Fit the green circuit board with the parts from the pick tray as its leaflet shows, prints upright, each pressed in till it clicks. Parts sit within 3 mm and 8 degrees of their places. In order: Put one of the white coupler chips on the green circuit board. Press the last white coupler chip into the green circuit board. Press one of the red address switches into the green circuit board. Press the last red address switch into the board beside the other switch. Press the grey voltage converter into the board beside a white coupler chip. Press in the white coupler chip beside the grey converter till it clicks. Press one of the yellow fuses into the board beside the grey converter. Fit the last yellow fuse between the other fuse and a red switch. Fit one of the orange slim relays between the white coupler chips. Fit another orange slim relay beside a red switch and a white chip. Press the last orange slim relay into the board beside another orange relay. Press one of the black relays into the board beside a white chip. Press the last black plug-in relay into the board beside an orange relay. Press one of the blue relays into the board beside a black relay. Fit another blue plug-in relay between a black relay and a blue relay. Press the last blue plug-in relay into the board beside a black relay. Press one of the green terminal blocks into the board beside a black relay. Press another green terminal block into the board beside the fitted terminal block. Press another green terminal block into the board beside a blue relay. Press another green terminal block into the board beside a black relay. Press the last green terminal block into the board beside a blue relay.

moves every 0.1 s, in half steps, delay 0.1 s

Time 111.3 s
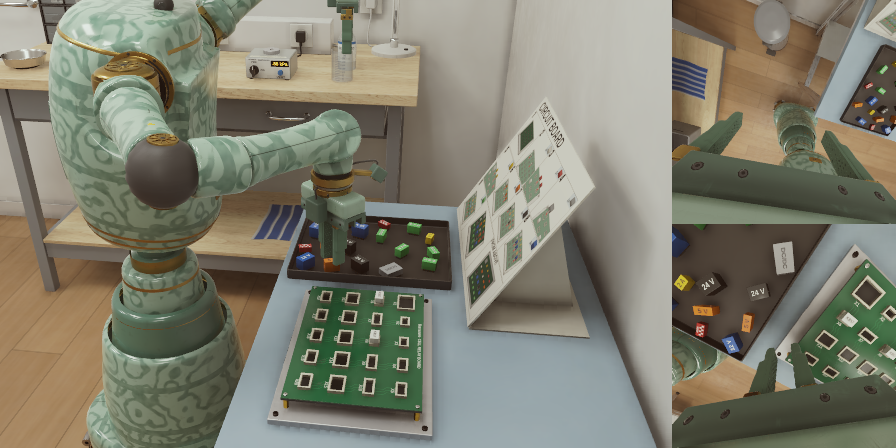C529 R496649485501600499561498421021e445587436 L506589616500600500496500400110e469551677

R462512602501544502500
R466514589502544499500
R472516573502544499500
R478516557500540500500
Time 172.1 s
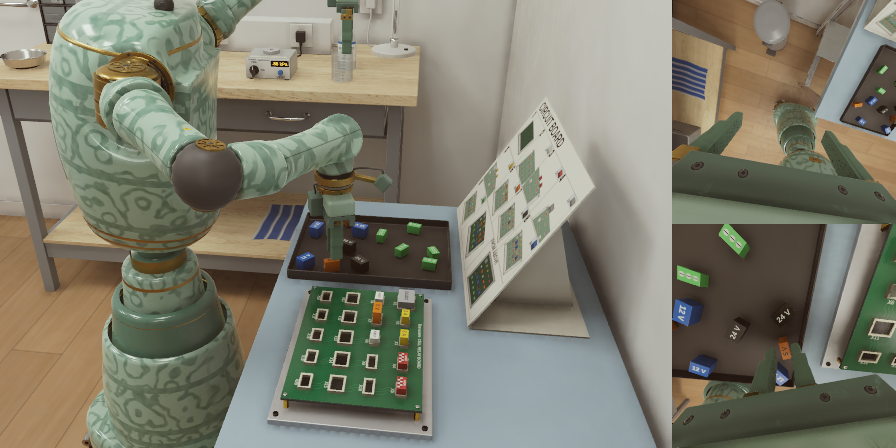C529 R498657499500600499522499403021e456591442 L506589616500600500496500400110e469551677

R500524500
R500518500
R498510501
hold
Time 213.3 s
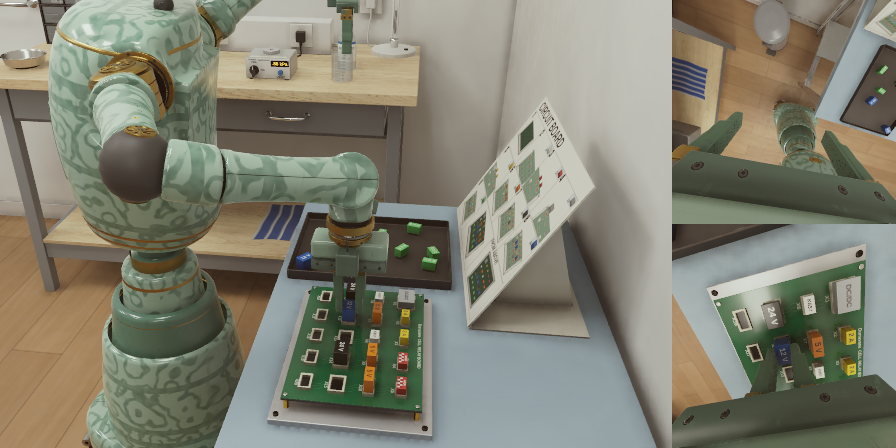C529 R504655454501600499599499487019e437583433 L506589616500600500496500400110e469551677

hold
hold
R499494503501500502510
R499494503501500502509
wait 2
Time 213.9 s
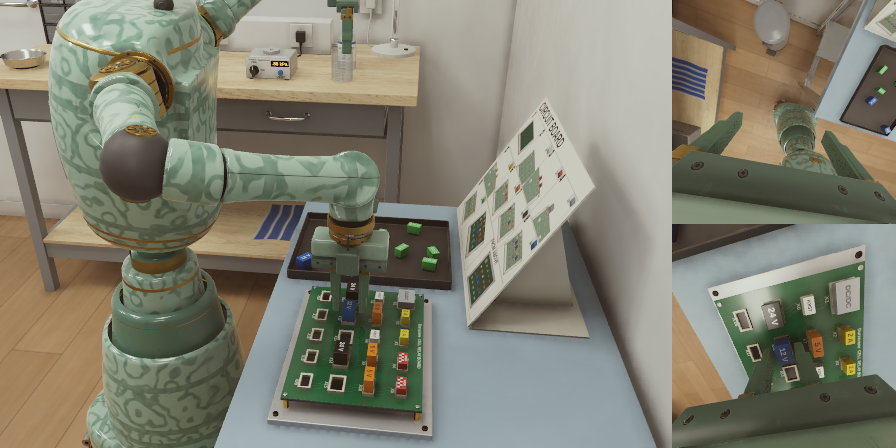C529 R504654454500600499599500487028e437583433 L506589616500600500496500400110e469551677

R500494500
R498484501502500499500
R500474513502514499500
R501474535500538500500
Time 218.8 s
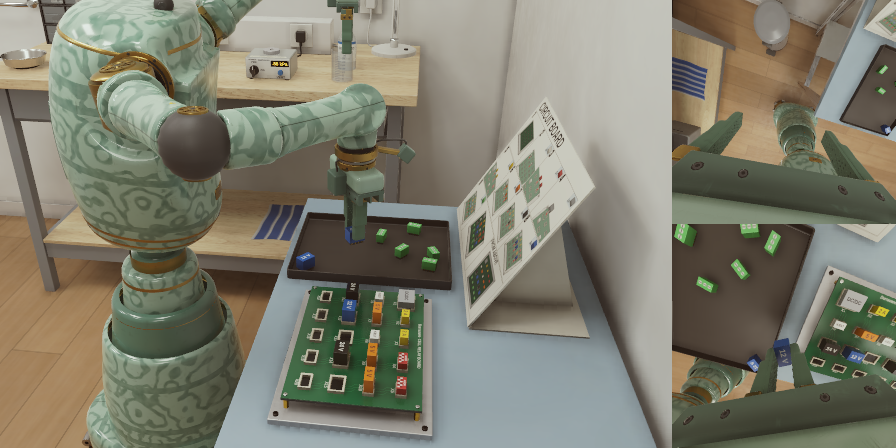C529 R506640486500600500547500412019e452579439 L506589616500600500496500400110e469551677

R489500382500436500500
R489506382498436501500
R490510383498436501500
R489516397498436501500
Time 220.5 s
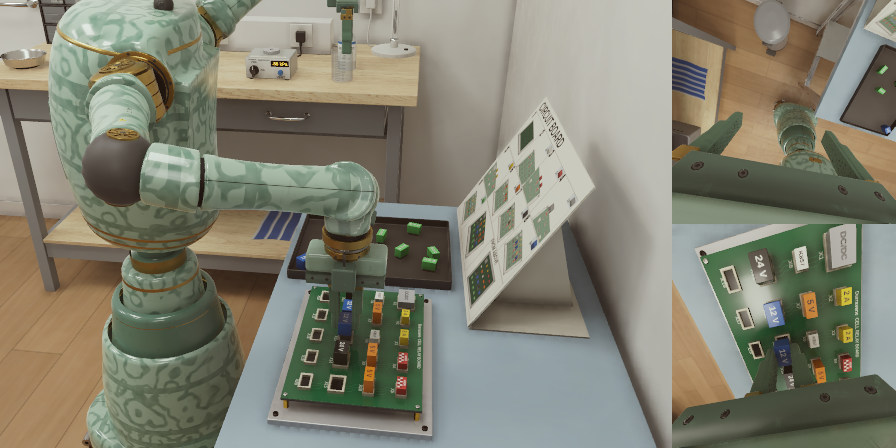C529 R502653442500600500599500487019e433583431 L506589616500600500496500400110e469551677

R498508496
R501504497
R500504500
R498504501
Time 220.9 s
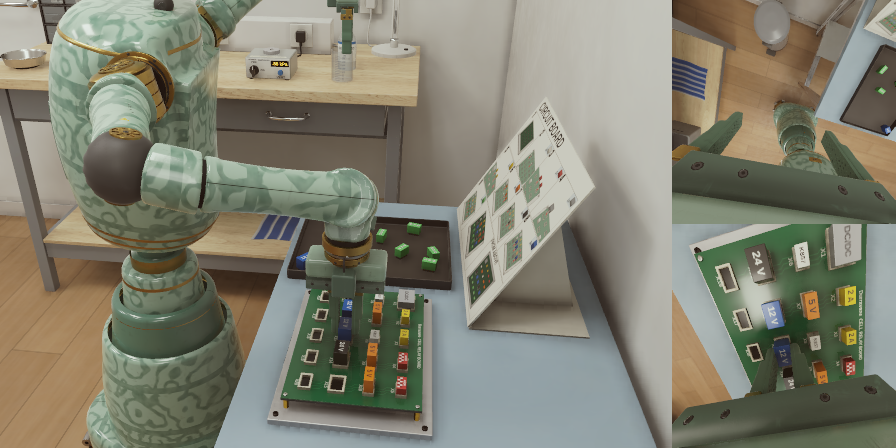C529 R502655441500600500599500487019e433583432 L506589616500600500496500400110e469551677

R498504501
R498506501
R500514500
R500522500
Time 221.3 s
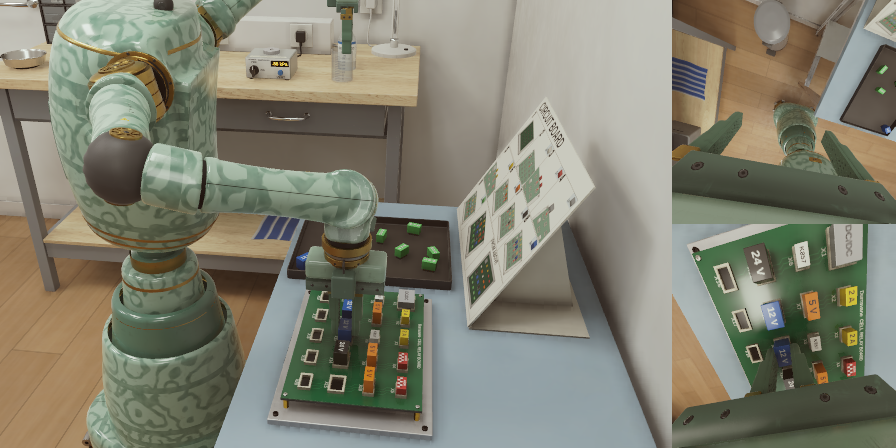C529 R502655441500600500599500487019e433583432 L506589616500600500496500400110e469551677

R500524500
hold
R500516500
R497510499
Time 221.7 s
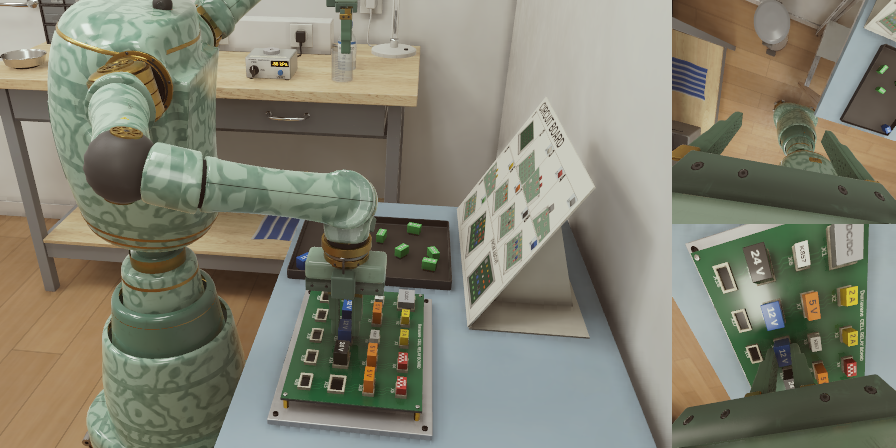C529 R502656441500600499599500487019e433583432 L505589616500600500496500400110e469551677

R500504500
R500500500
R500496500
hold
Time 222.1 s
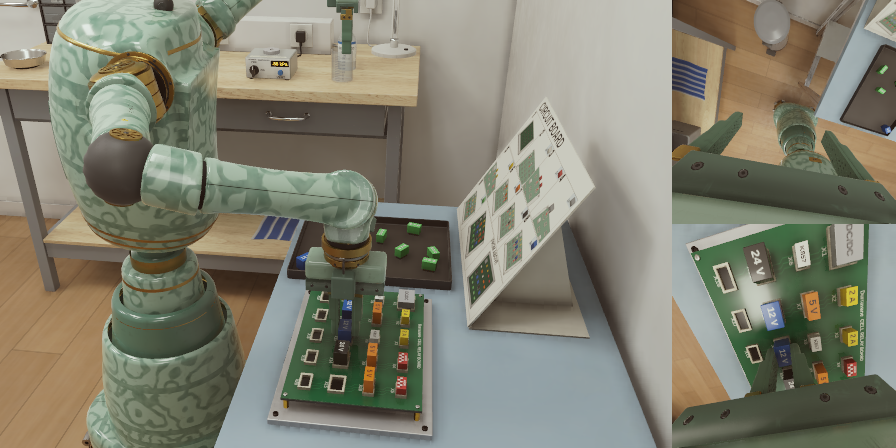C529 R502656441500600499599500487019e433583431 L506589616500600500496500400110e469551677

hold
hold
R500496500500500500510
R500496500500500500509
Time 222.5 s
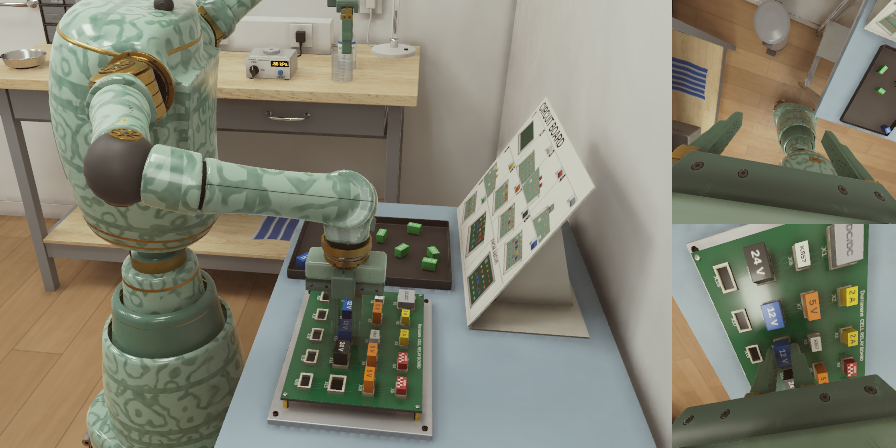C529 R502656441500600499599500487024e433583431 L506589616500600500496500400110e469551677

hold
R498498501
R498492501
R498480501
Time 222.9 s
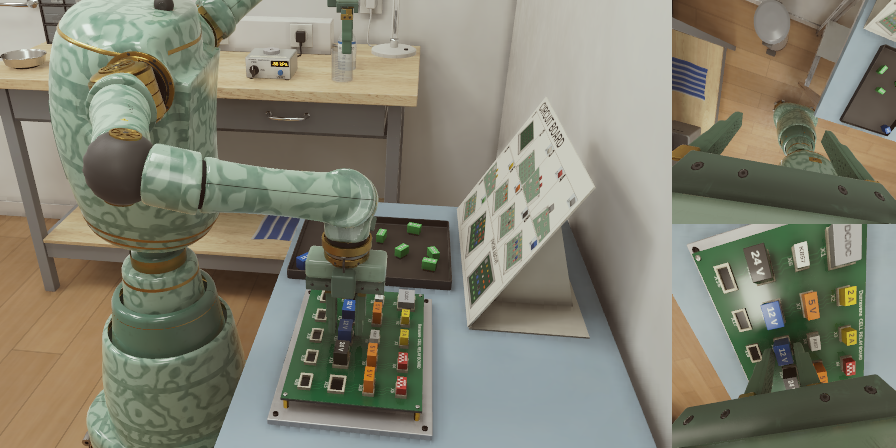C529 R502655441500600499599500487028e433583431 L506589616500600500496500400110e469551677

R496470511500504500500
R490464527500512500500
R483470550500520500504
R479480574501526502500
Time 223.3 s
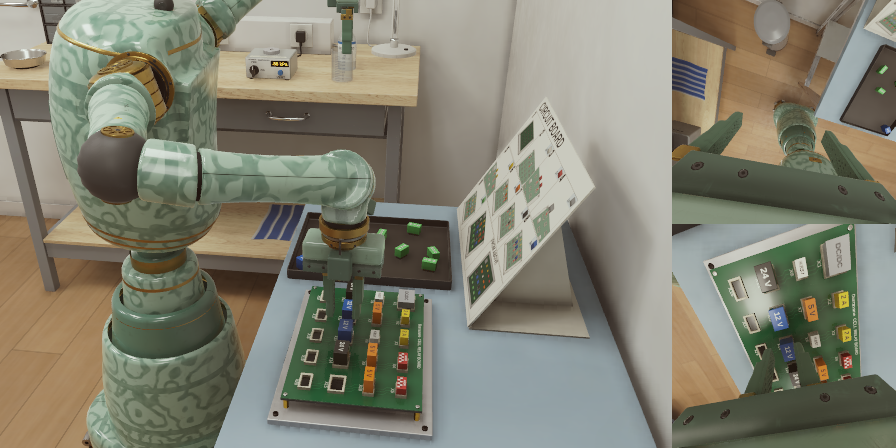C529 R501649445501600499598499481029e431582431 L506589616500600500496500400110e469551677

R473492590501528502500
R471498598500528500500
R470504600500528500500
R468508601501530502500e530490508
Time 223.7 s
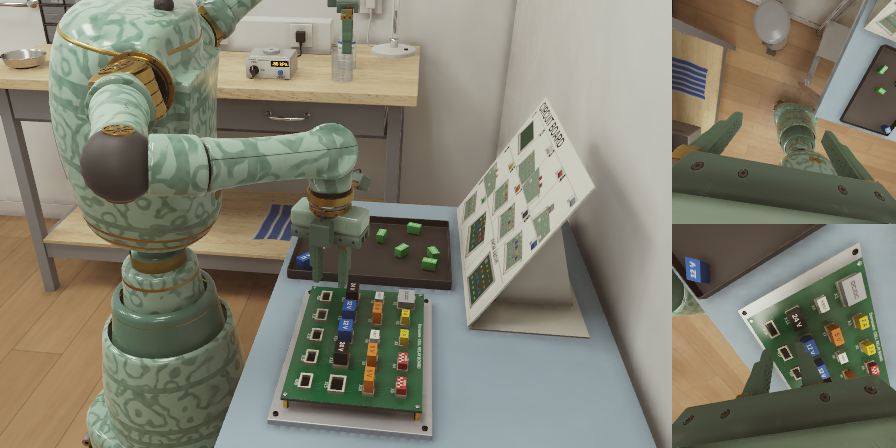C529 R495647465501600499592499461032e432582431 L506589616500600500496500400110e469551677

R470510600501528502500e539494513
R470514602500528500500e551498518
R472518595502528499500
R476518582502528499500
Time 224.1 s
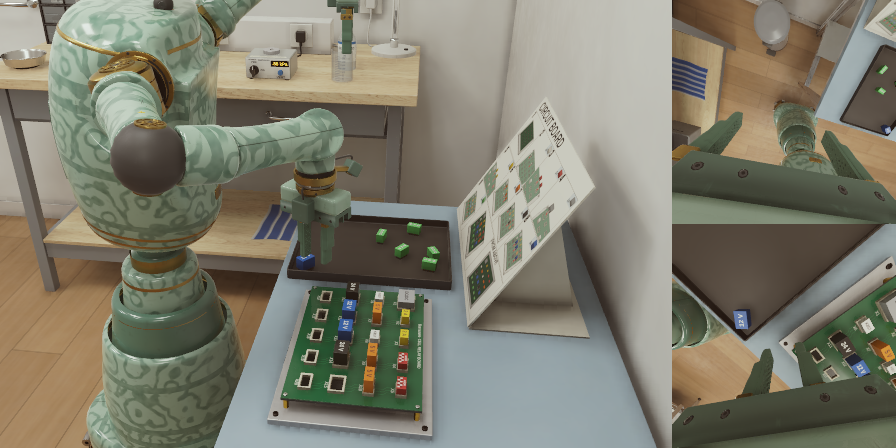C529 R489650486500600499582499443032e441581434 L506589616500600500496500400110e469551677

R480518567502528499500
R483520552503524501500
R488520536501516502500
R494516520500510500500
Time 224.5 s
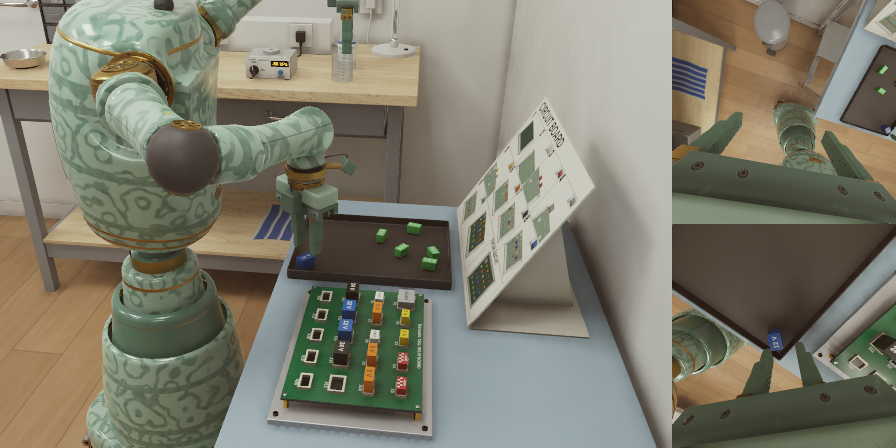C529 R485654499500600500569500428032e450583438 L506589616500600500496500400110e469551677

R496510511
hold
hold
R500500500
hold
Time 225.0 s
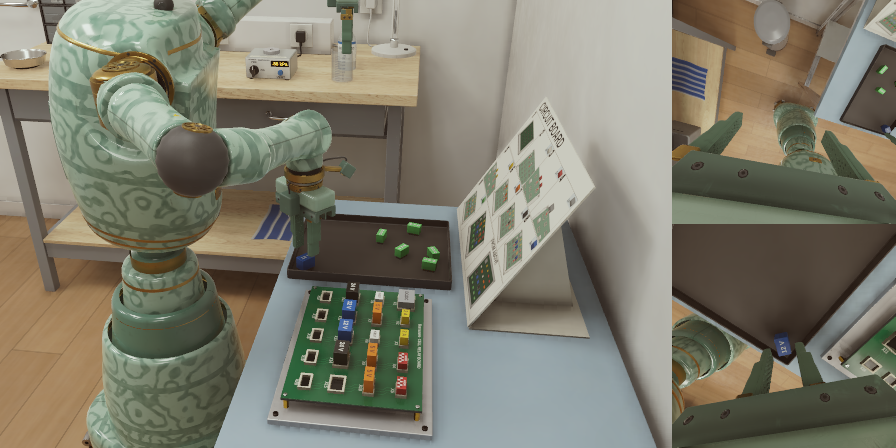C529 R485656502500600500567500426032e453584440 L506589616500600500496500400110e469551677

hold
R498508501
R496516502500498500500
R498522501
R498520501
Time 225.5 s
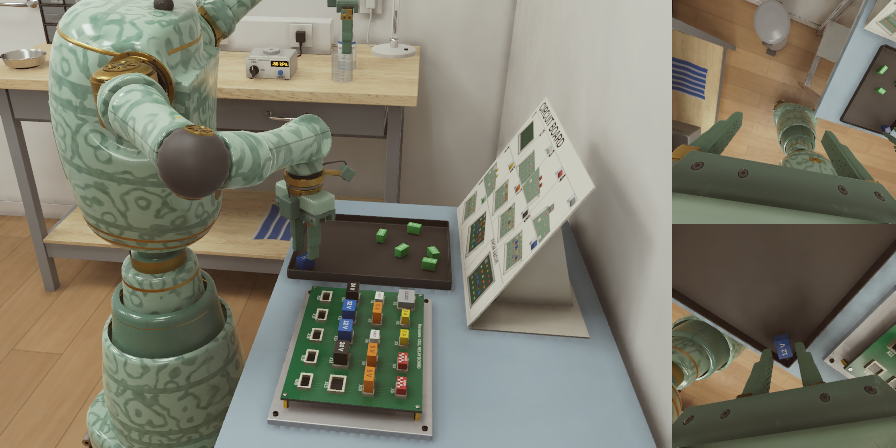C529 R485658502500600500568500427032e453585440 L506589616500600500496500400110e469551677

R498516501
R500508500
R500504500
R500500500500500500468
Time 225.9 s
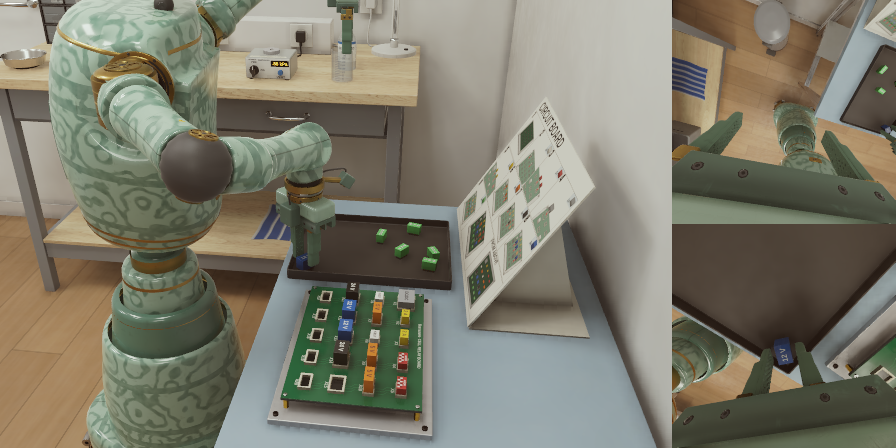C529 R485661502500600500568500427032e453587440 L506589616500600500496500400110e469551677

hold
hold
hold
R497496499
R497480499
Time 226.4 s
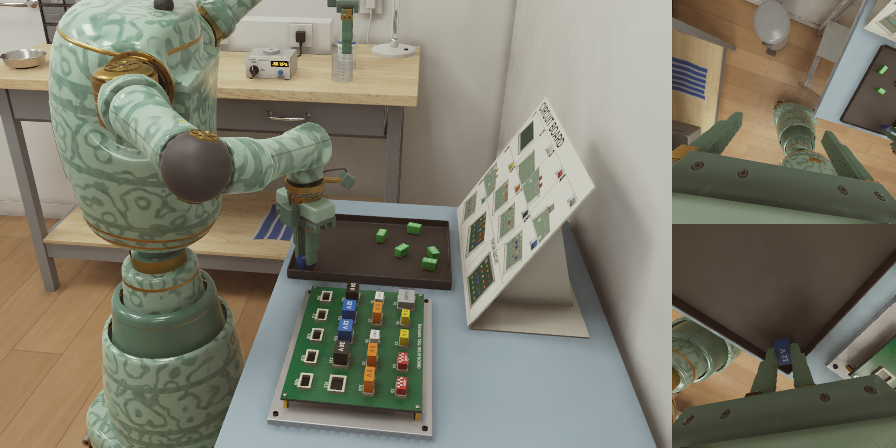C529 R485661502500600500568500427019e454587440 L506589616500600500496500400110e469551677

R498460496500504500500
R503448479500530500500
R507446455500560500500
R512452426500574500500
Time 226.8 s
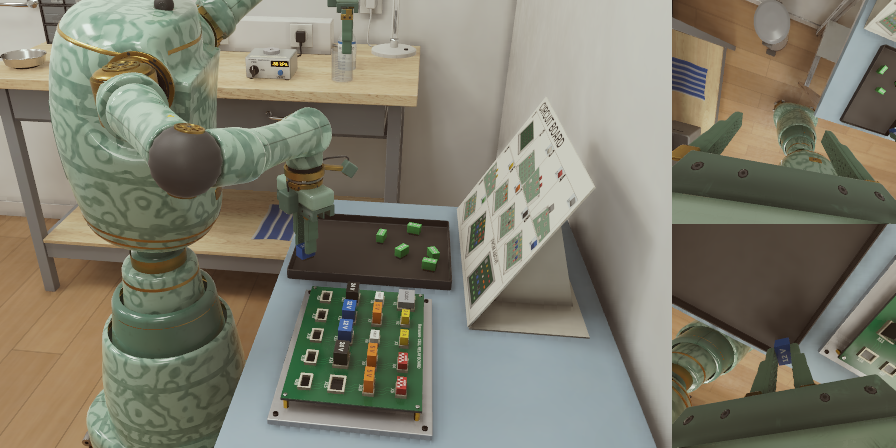C529 R485652498500600500556500417019e451584439 L506589616500600500496500400110e469551677

R515462405500578500500
R517470395500580500500
R516474393498580501500
R518478392498580501500
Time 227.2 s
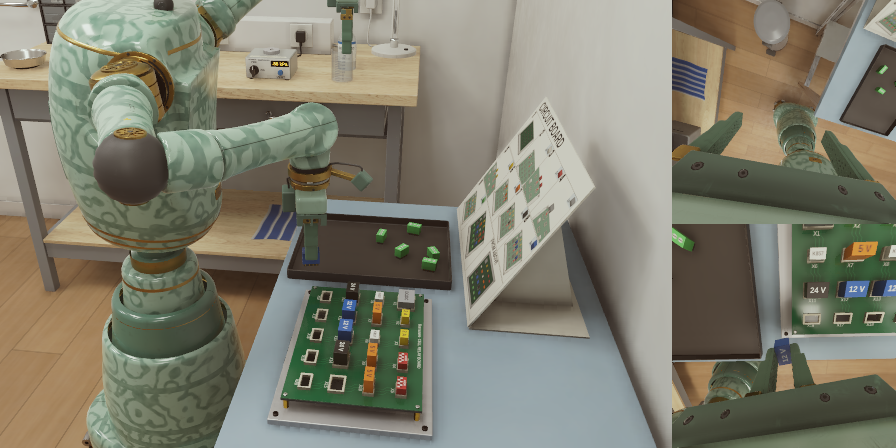C529 R488645478500600501501501400019e436583432 L506589616500600500496500400110e469551677

R519482390497580499500
R519486390497580499500
R519490390498582501500
R519492390498580501500
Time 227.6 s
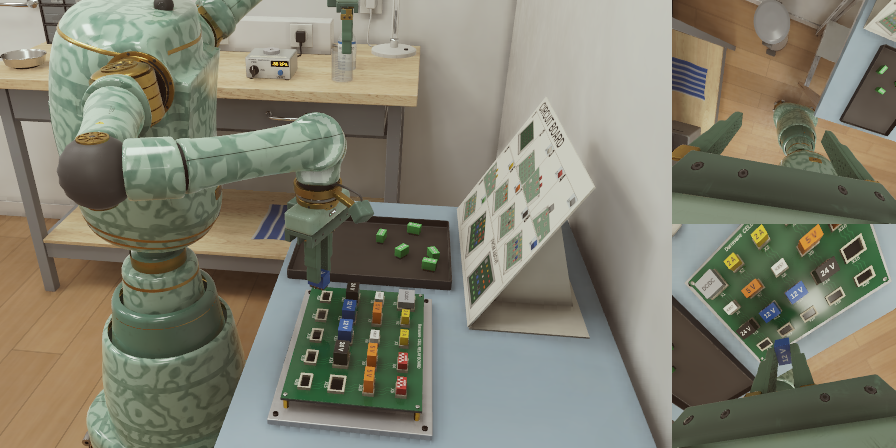C529 R492641455500600500444500417019e425584430 L506589616500600500496500400110e469551677

R519494390497580499500
R519498390497580499500
R518504392499580498500
R517514404498580501500e518494500
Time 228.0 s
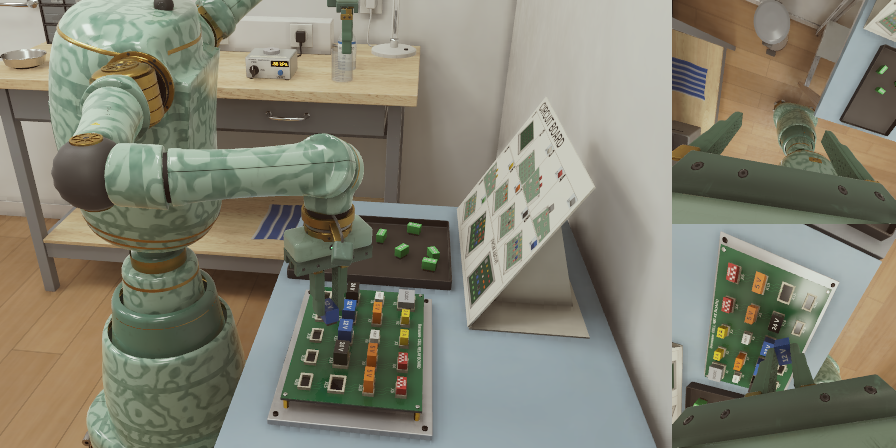C529 R496640431500600500407500464019e424584430 L506589616500600500496500400110e469551677

R516520420498576501500
R511530448497556499500
R506538475497530499500
R502532490497512499500
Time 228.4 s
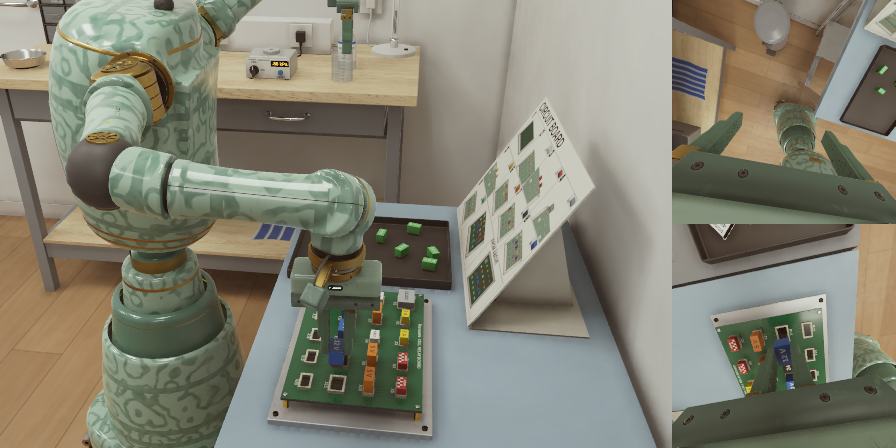C529 R498646417500600500401500510019e428584430 L506589616500600500496500400110e469551677

R501522497
R498512501
hold
hold
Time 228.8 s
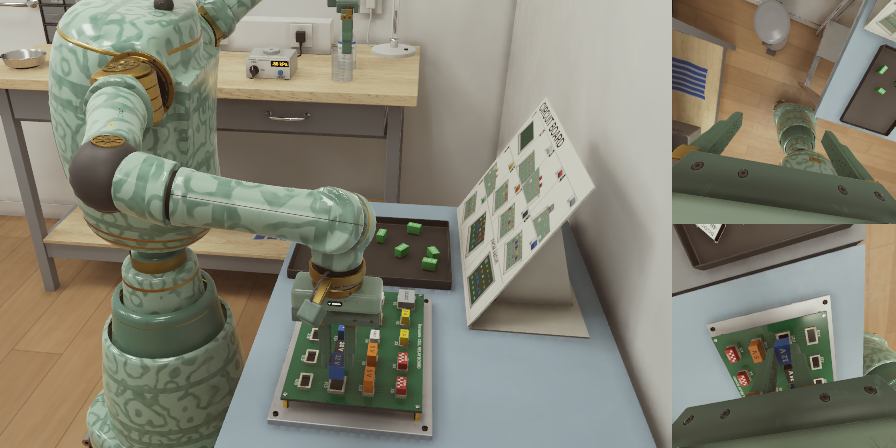C529 R498650416500600499401501513019e428585430 L506589616500600500496500400110e469551677

hold
R498508496
R497516495
R499516498
R500510504
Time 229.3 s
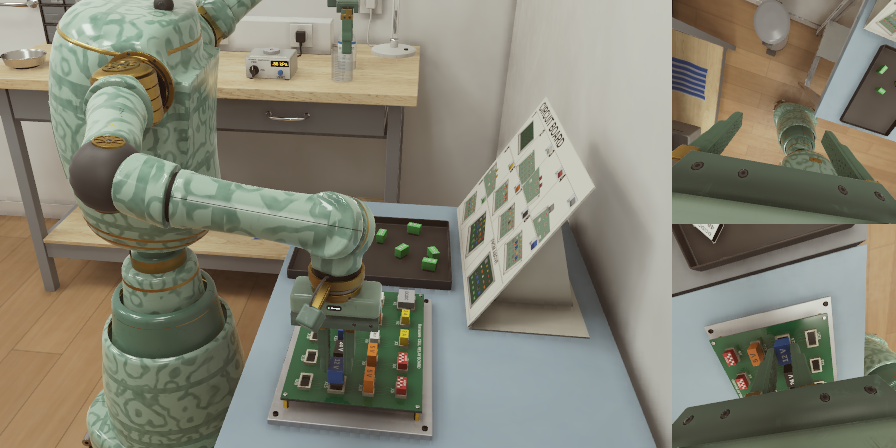C529 R498652415500600499401500513019e429585430 L506589616500600500496500400110e469551677

R501506506
R499504503
R500504500
R499504498
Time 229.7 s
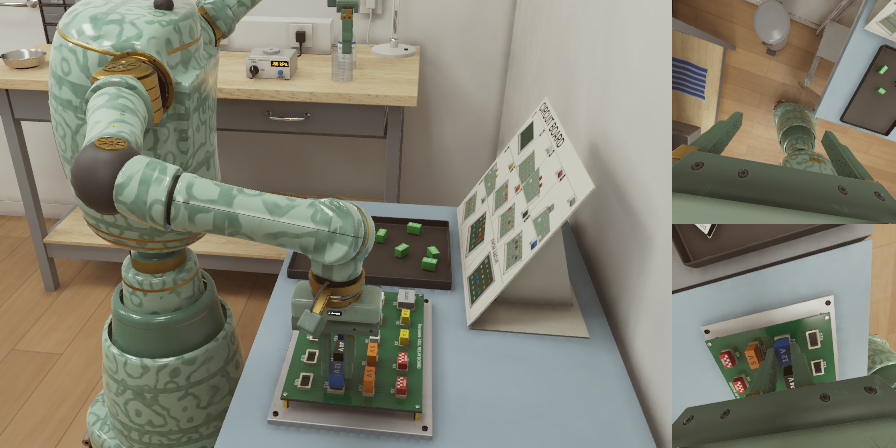C529 R498654416500600499401501513019e429586431 L506589616500600500496500400110e469551677

R500504500
R500506500
R500514500
R500522500
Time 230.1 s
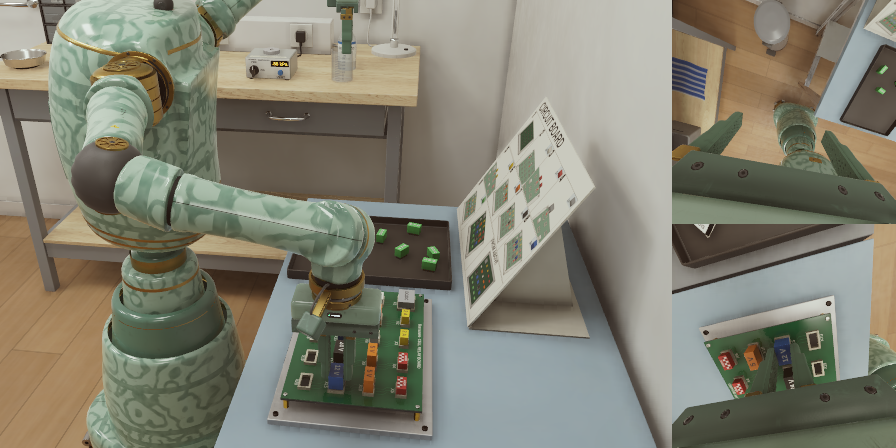C529 R498654416500600499401501513019e429586431 L506589616500600500496500400110e469551677

R500524500501500502500
hold
R499516498
R499510498
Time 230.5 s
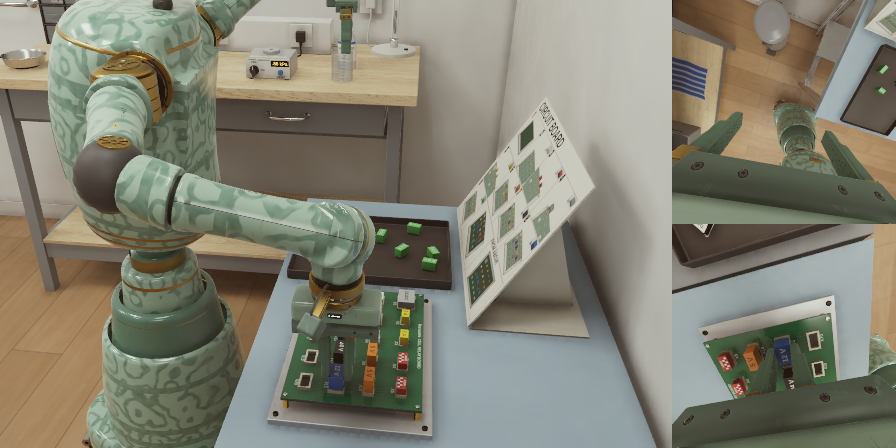C529 R498655416500600500401500513019e430586431 L505589616500600500496500400110e469551677

R499504498
R500500500
R500496500
hold
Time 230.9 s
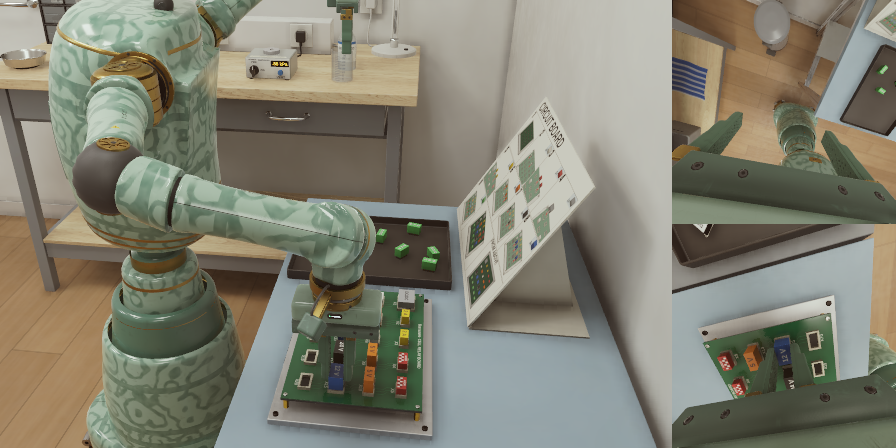C529 R498655416500600500401500513019e429586431 L506589616500600500496500400110e469551677

hold
R500496500500500500510
R500496500500500500509
R498494501
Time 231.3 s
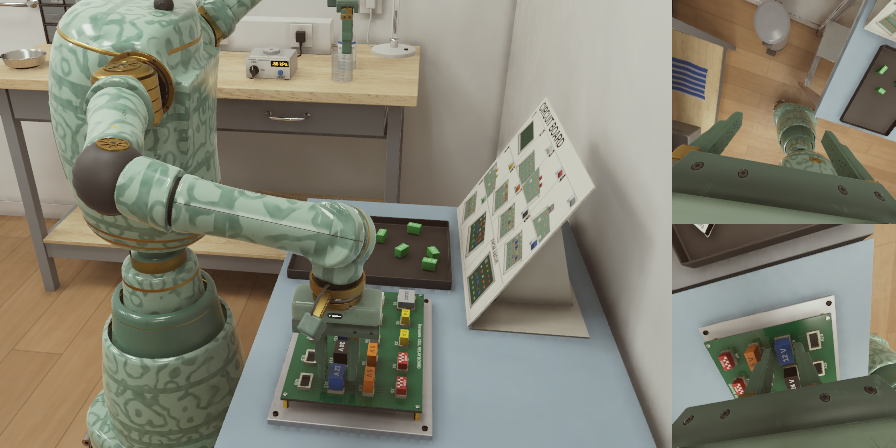C529 R498654416500600500401500513028e429586431 L506589616500600500496500400110e469551677

R498486501
R501474506
R505470529498502501500
R509472553498504501500
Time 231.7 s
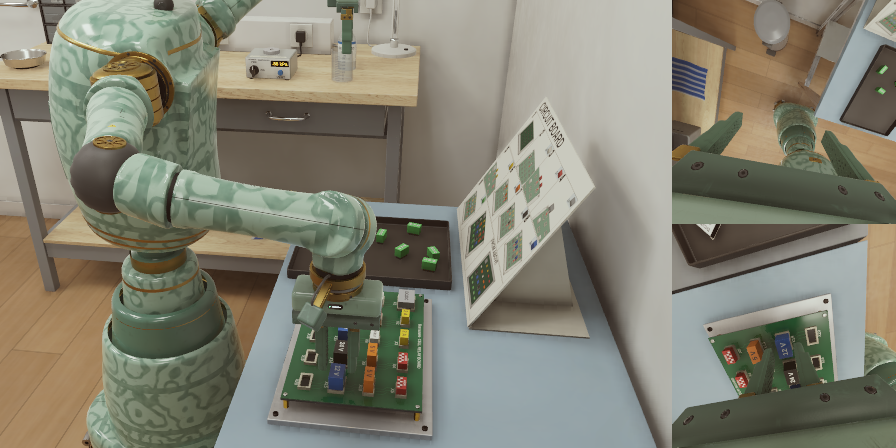C529 R499650417500600500401500513028e429585431 L506589616500600500496500400110e469551677

R515476579500506500500
R517482598500506500500
R519488611501506502500
R521492616e540490510
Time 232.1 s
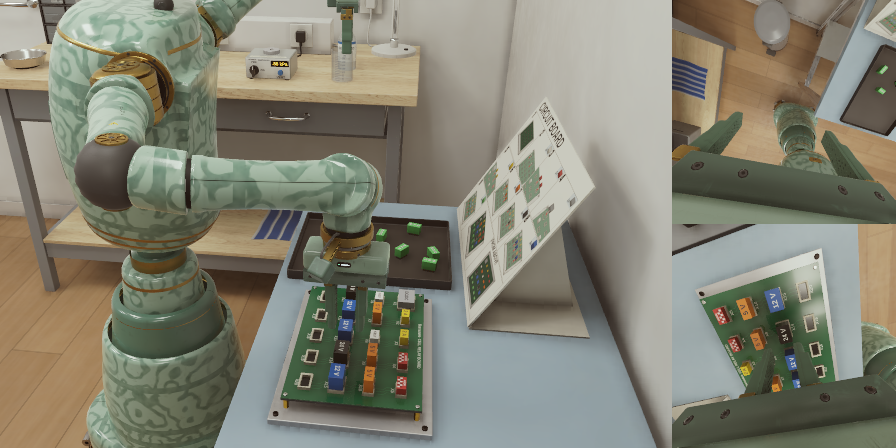C529 R502646435500600499402500517028e430585431 L506589616500600500496500400110e469551677

R524496621503504501500
R524498621500506500500
R522500622500506500500
R522502622502506499500
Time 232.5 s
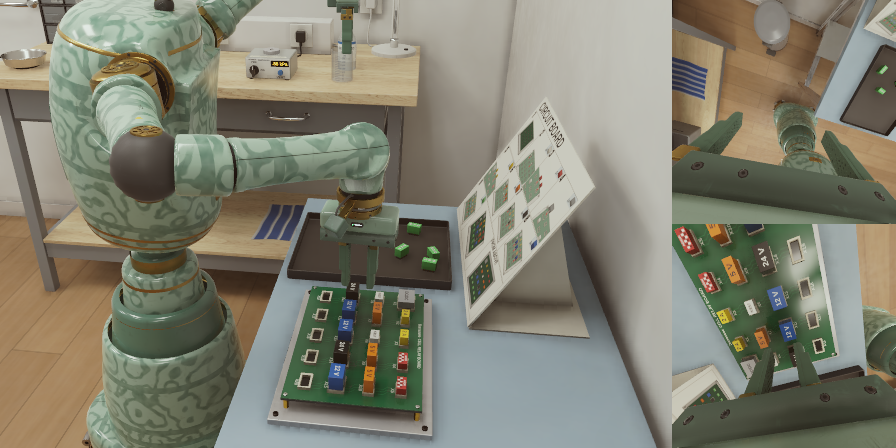C529 R508645461500600499402500521028e440583434 L506589616500600500496500400110e469551677

R522506622502506499500
R524508621500506500500
R524508621501504502500
R523510620503504501500
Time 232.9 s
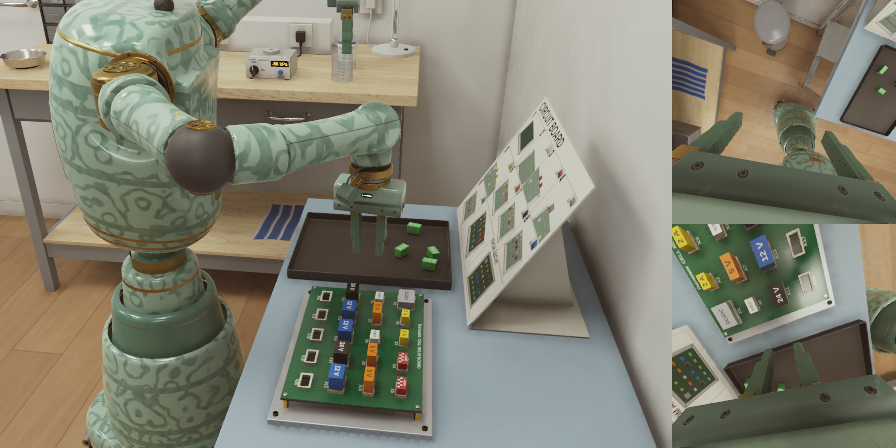C529 R513646487500600498403500526028e455584441 L506589616500600500496500400110e469551677

R523514620502506499500e573508565
R521516616501506497500
R519518606502506499500
R516520592500506500500
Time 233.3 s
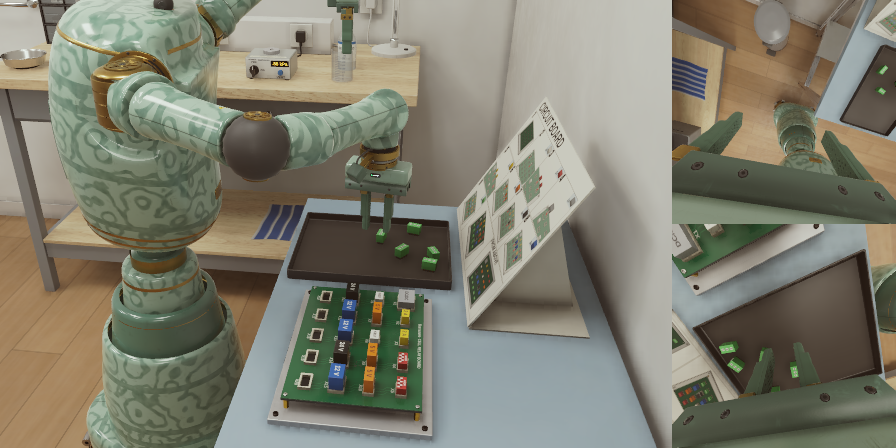C529 R518650512500600499404500530028e471586455 L506589616500600500496500400110e469551677

R513520571500504500500
R509520553502504499500
R506518532
R503516516
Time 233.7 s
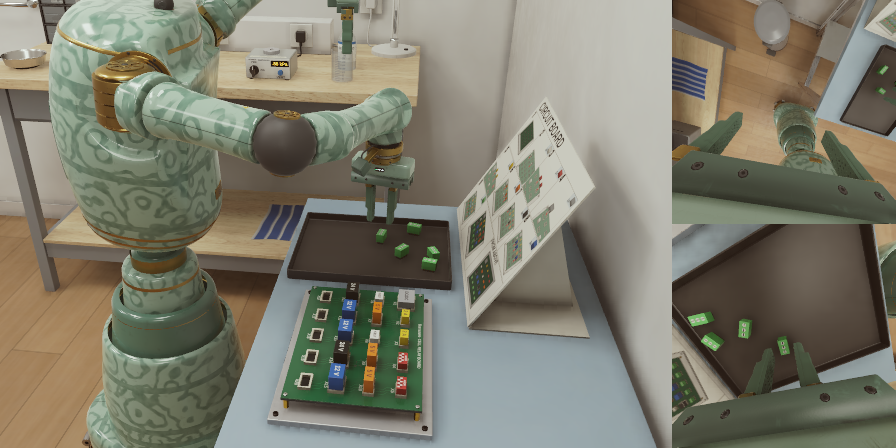C529 R521654526499600499406500533028e480590467 L506589616500600500496500400110e469551677

hold
hold
hold
R502512499499502498500
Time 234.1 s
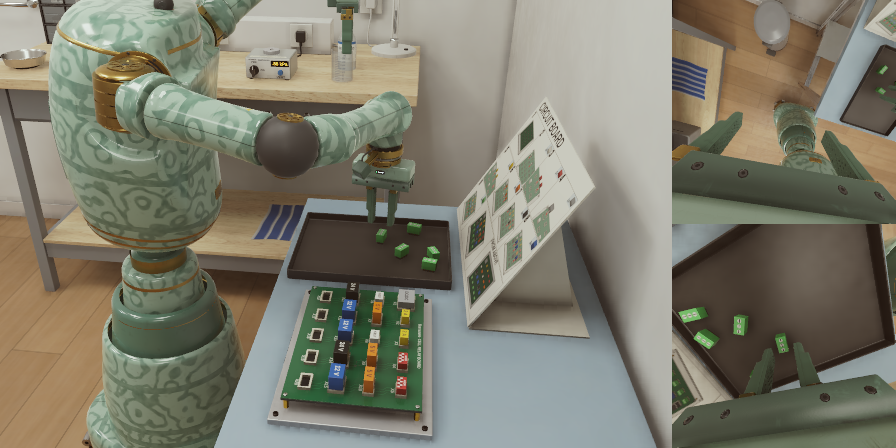C529 R521656527500600500406500533028e481591469 L506589616500600500496500400110e469551677

R504526498
R503530496
R501528497
R500520500
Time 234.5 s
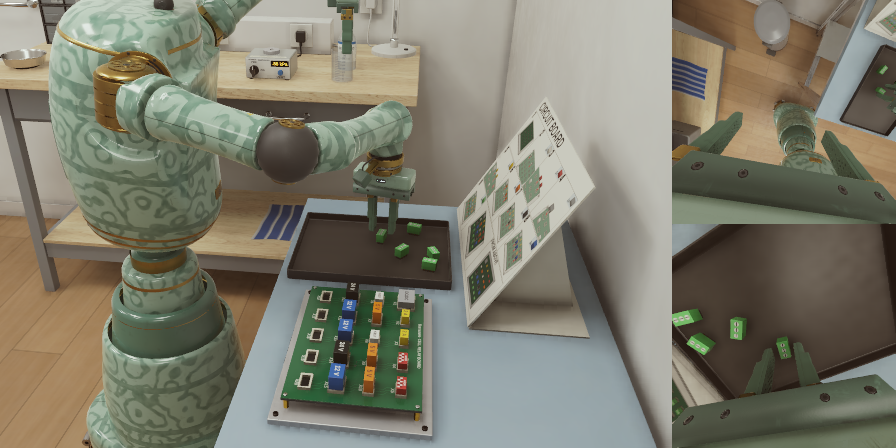C529 R522661527500600499406501534028e481594469 L506589616500600500496500400110e469551677

R498512501
hold
hold
R500500500500500500472
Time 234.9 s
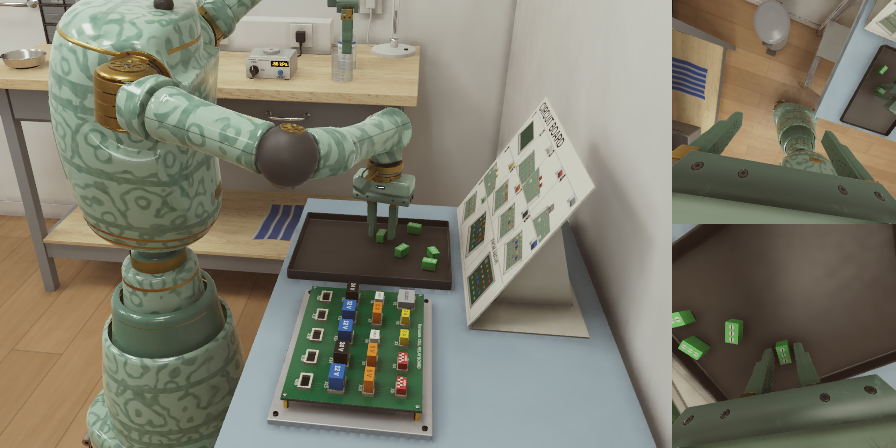C529 R522663527500600499406501534028e481595470 L506589616500600500496500400110e469551677

hold
hold
hold
R497498499
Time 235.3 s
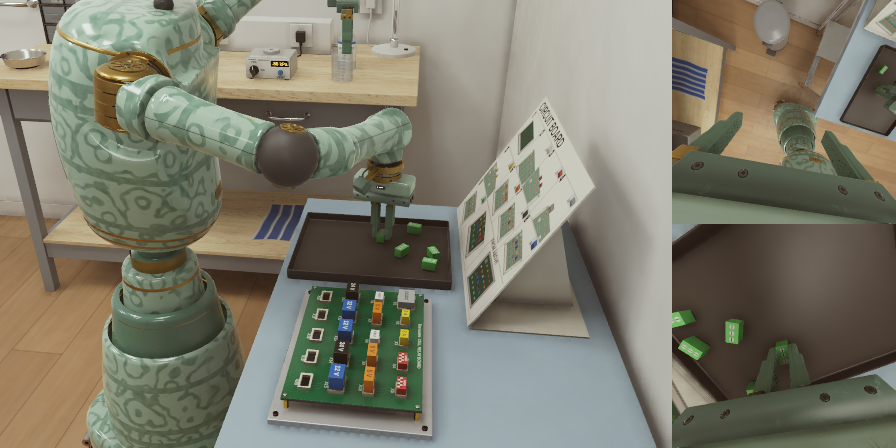C529 R522663527500600499406501534014e481595470 L506589616500600500496500400110e469551677

R495490494
R492480484500498500500
R485472467500494500500
R478468453500492500500
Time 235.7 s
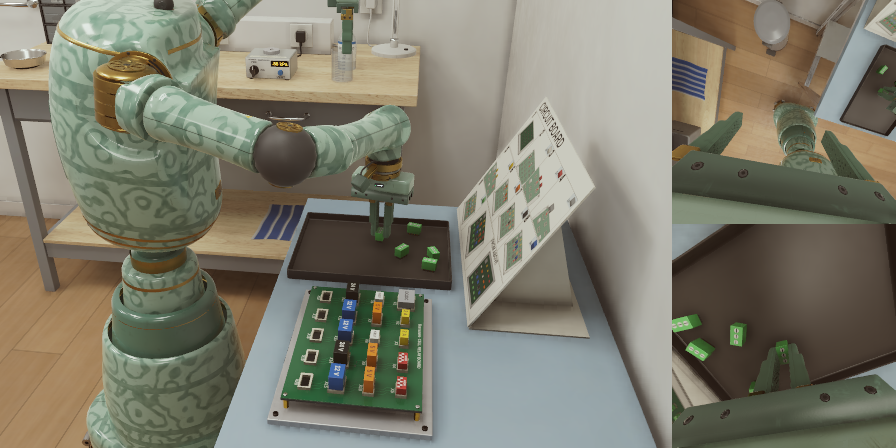C529 R521661524501600499405501533014e480594468 L506589616500600500496500400110e469551677

R469464435501492502500
R462462418501492502500
R457464408500492500500
R454466402498492501500
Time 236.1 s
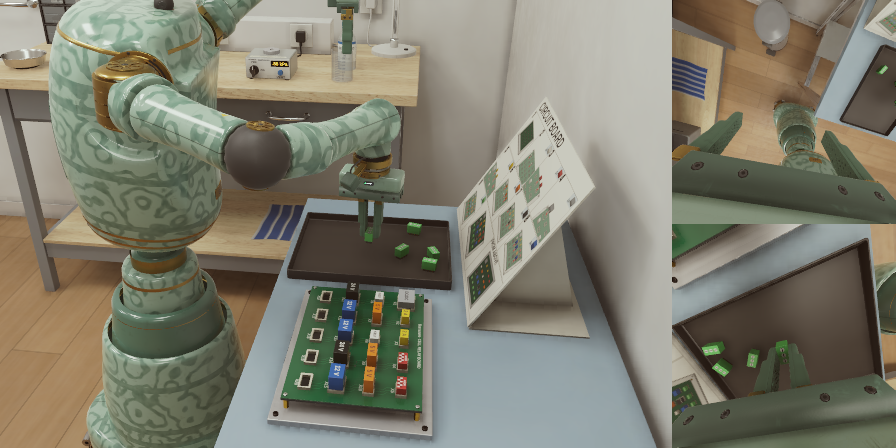C529 R514653510501600500404501527014e472589456 L506589616500600500496500400110e469551677

R453468399499490503500
R454472398501490502500
R452478397500492500500
R453482399498492501500
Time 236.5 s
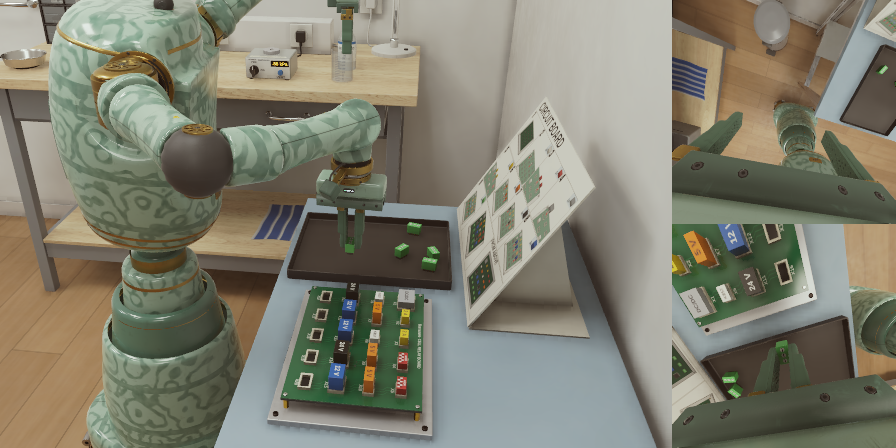C529 R504647488501600500402501520014e454585441 L506589616500600500496500400110e469551677

R457492408498492501500
R464504422499492503500
R476520449499494503500
R489534472498496501500
